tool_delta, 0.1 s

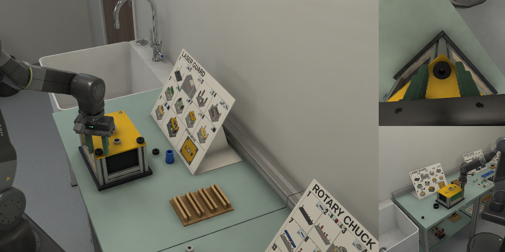R -296 895 1166, 0 100 1, -98 0 20, 39. Base. Camera 1923, -1 57 82, 100 1 0

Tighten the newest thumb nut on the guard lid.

R499501499500500461500
